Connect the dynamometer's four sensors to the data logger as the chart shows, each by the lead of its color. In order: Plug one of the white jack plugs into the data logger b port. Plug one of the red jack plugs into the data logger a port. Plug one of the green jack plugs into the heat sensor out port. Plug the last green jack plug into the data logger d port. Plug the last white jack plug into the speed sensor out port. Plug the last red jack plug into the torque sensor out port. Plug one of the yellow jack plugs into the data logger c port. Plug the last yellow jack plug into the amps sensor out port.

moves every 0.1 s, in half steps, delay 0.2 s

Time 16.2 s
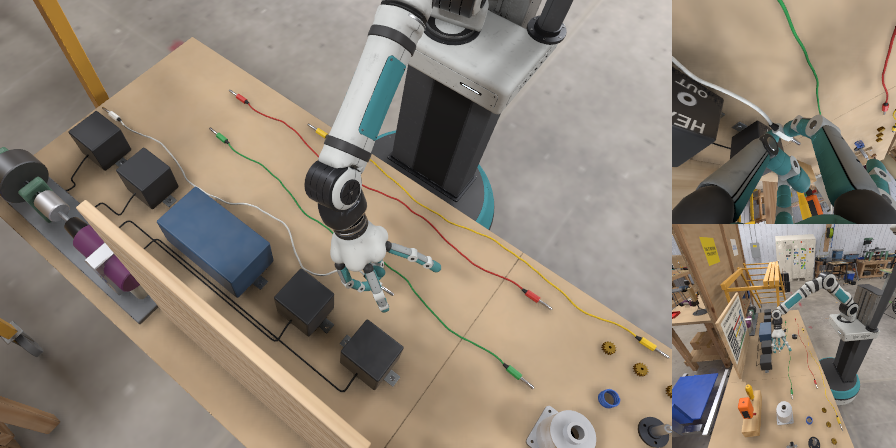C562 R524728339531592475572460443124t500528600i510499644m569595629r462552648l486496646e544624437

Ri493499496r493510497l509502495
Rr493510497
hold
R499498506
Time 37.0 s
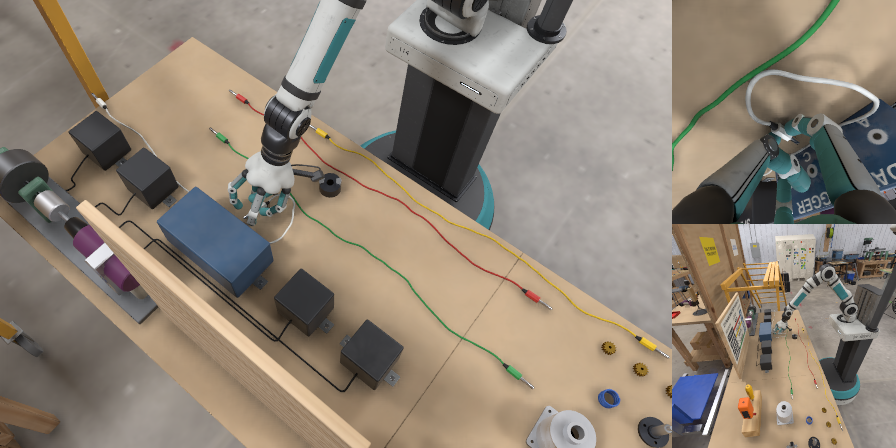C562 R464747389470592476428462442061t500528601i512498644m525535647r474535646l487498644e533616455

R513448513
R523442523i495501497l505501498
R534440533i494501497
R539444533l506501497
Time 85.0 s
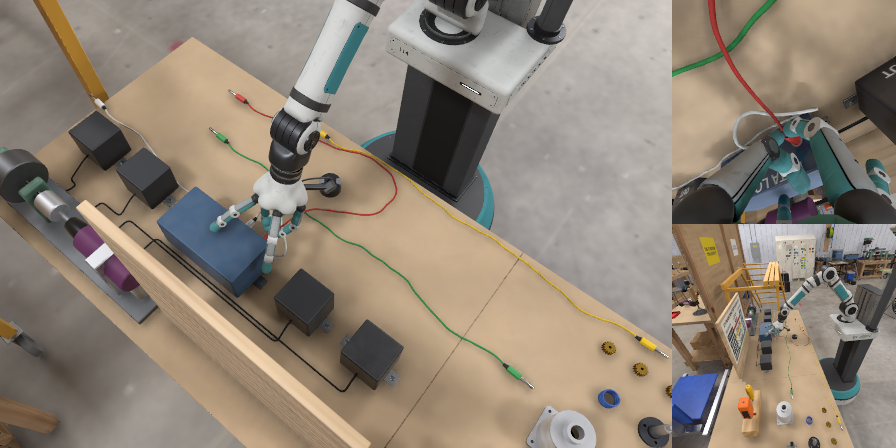C562 R473739370477593471442463428158t500528599i509499645m569595629r431595630l492499645e537616451

Rt500500502i506498501l494498501
hold
hold
Rt500500498i506498500l494498500
Ri503498500l497498500
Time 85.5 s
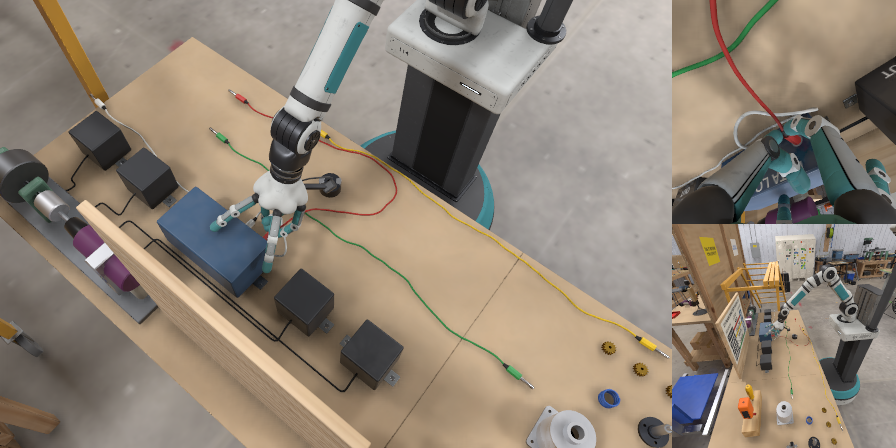C562 R473739371477593471442463428158t500528599i512498645m569595629r431595630l489498646e537616451

Rt500500499i501498501
Ri499499501
Rt500500502
Rt500500502l500499500
hold
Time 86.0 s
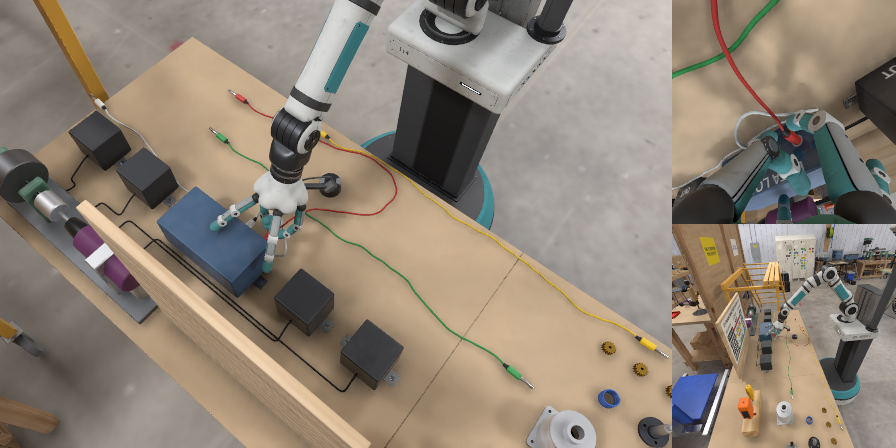C562 R473739371477593471442463428158t500528598i516495646m569595629r431595630l484496646e537616451

Rt500500498
hold
R501496503t500500499
R504480509
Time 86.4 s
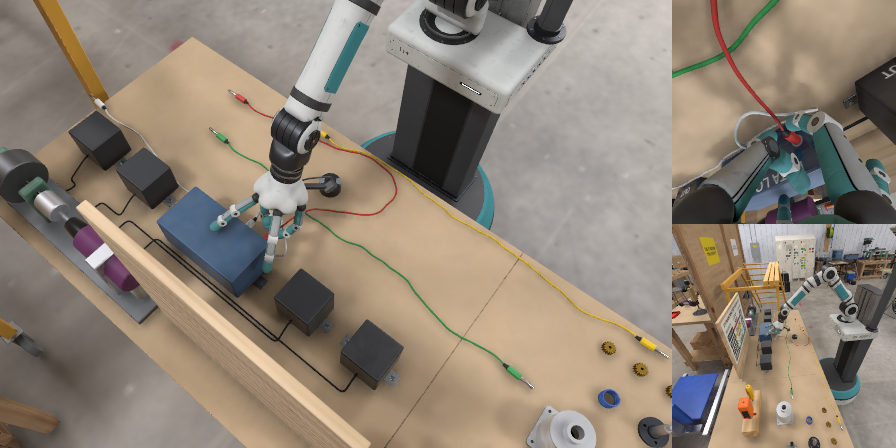C562 R473738371477593471442463428158t500528598i516495646m569595629r431595630l484495646e537616451

R513464517t500500502
R528460531500490500500t500500502
R545468534500478500500t500500501
R568480508500472500500t500500498
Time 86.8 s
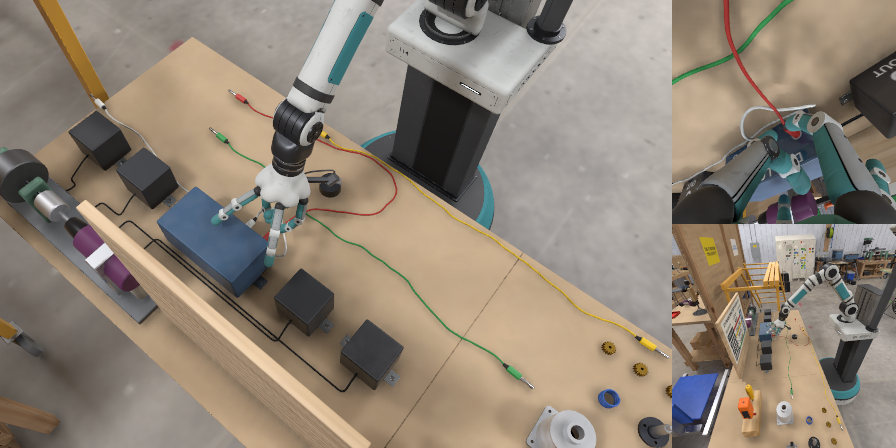C562 R475734373477593470443462427158t500528599i516495646m569595629r431595630l484495646e539614454

R587490476500472500500
R592496453500472500500t500500499
R591498443498470499500t500500501
R590498440499470497500
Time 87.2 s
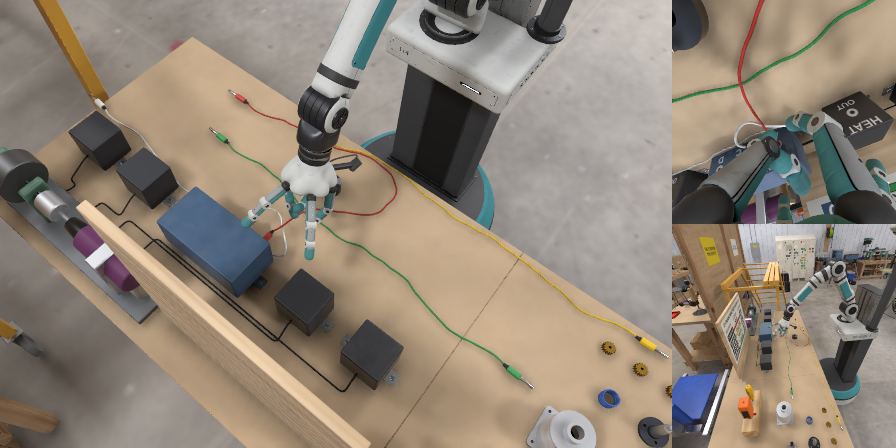C562 R491730372483593466458462417158t500528598i516495646m569595629r431595630l484495646e546608459

R590498440499470497500t500500502
R589496442498470499500t500500501
R589496442498472499500t500500499
R589496442498472499500
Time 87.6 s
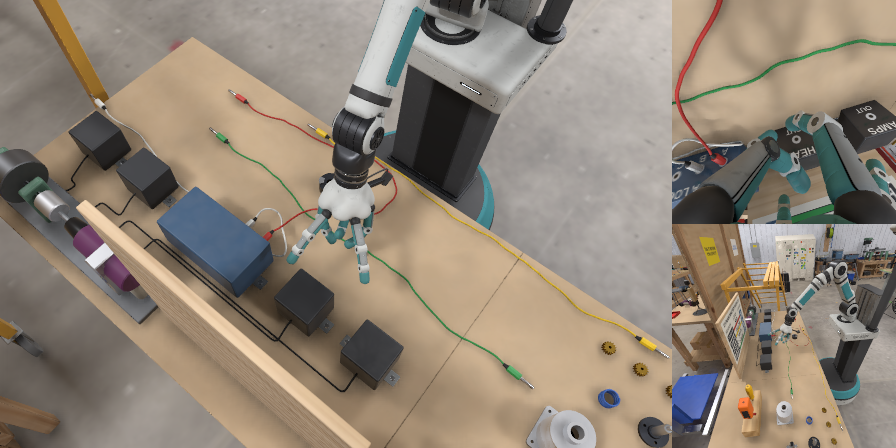C562 R510730358491593463477462410158t500528600i516495646m569595629r431595630l484495646e551609454

R590498440498470499500
R590498440498470499500
R589496439498470499500t500500501
R588496441498470499500t500500502
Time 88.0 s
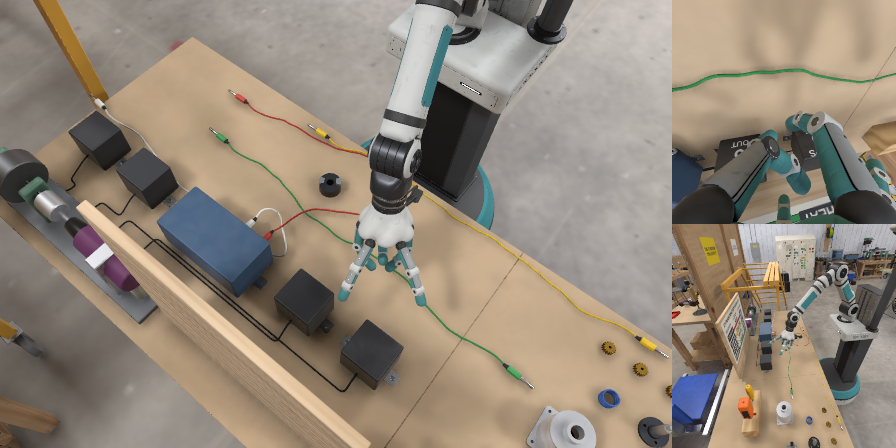C562 R530730345499592462497462408158t500528598i516495646m569595629r431595630l484495646e556612448

R588496441498470499500t500500501
R589496439498472499500t500500499
R589498439498472499500t500500498
R590500440498470499500
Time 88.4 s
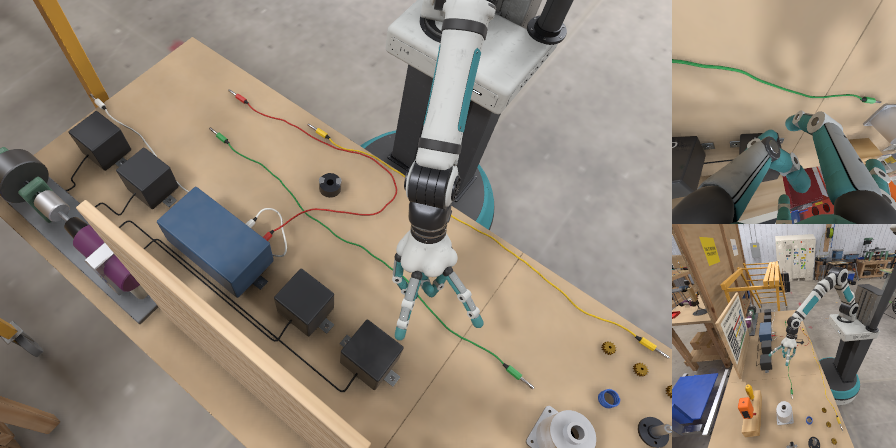C562 R549730331507592462517462409158t500528600i516495646m569595629r431595630l484495646e560616440

R589500442498470499500t500500501
R589502442498470499500
R588506441498472499500t500500502
R585512442497472498500
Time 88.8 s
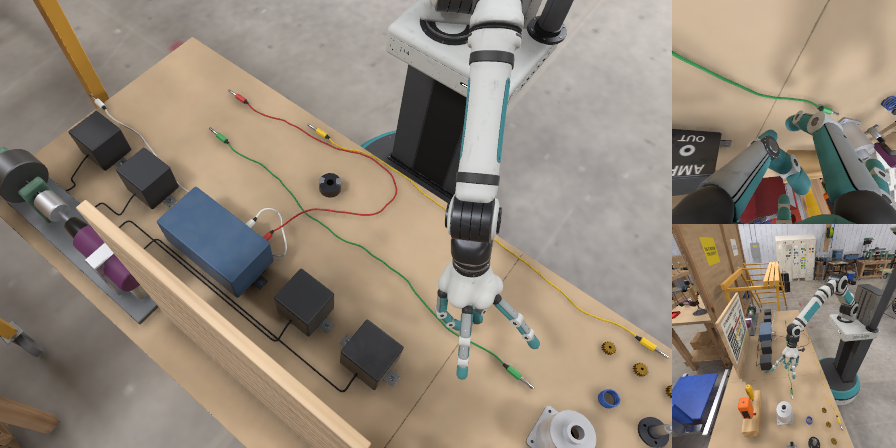C562 R569730317515592465537462415158t500528599i516495646m569595629r431595630l484495646e566623431

R579516447497474498500t500500498
R562518460498478499500
R543514472498484499500
R520506486t500500501
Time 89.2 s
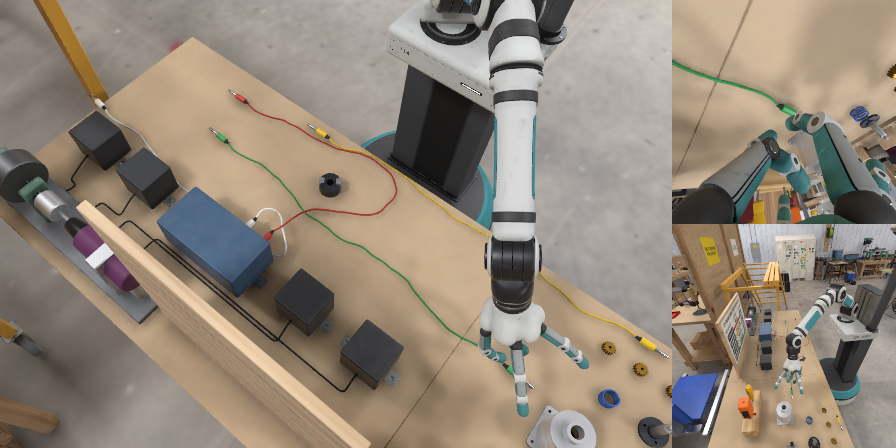C562 R587734305523592468553461425158t500528599i516495646m569595629r431595630l484495646e571635421

hold
R501496503t500500502
hold
Rt500499499
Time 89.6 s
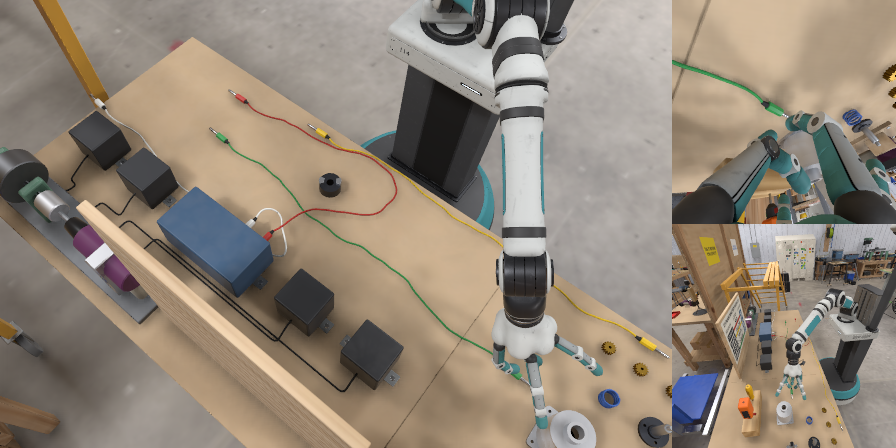C562 R591735302525592469556460427158t500528599i516495646m569595629r431595630l484495646e573641417

hold
Rt500500499
R499496502
Rt500501501
hold
Rt500500501
Rt500499499
R497508501500498500500t500499498
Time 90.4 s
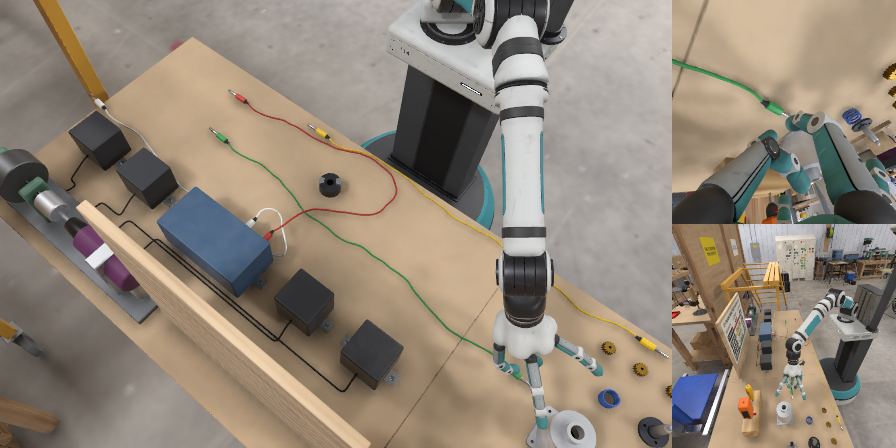C562 R591735302525592469556460427158t500528600i516495646m569595629r431595630l484495646e573641417

R494528499500494500500
R493540496500494500500t500501500
R497538498500496500500t500500501
R497528501t500500502
R498526503t500500501
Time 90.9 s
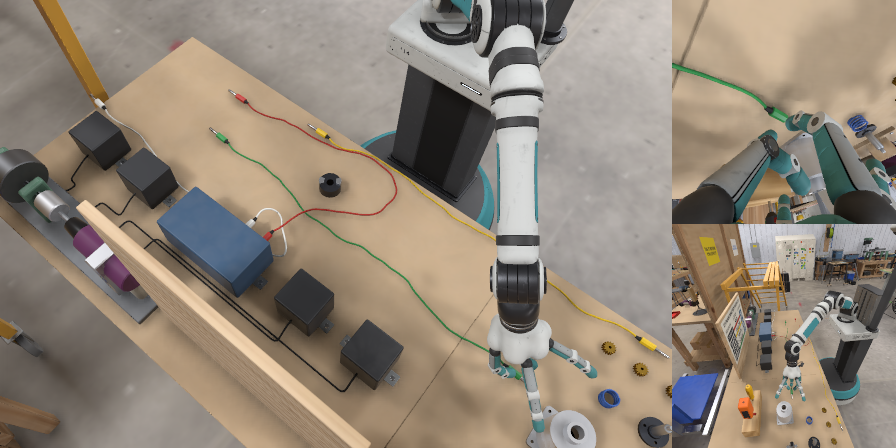C562 R590741301526592470558460429158t500528598i516495646m569595629r431595630l484495646e573645415

R498518503t500500499
R501508503t500500498
Ri500499501l500500502
Ri500498502
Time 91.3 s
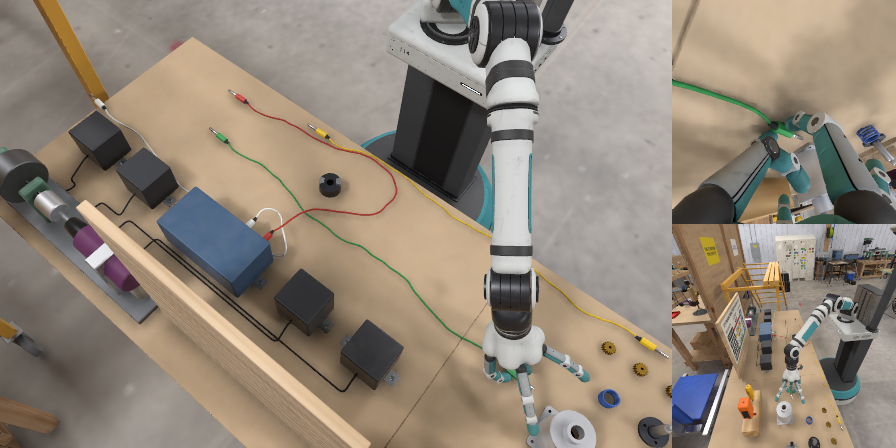C562 R589746301526592470559460430158t500528599i515496646m569595629r431595630l485495646e572648414

Rt500500502i500497502l501500502
R501504503i500496502l499498502
Ri489502494l511503494
Rt500500498i489503494
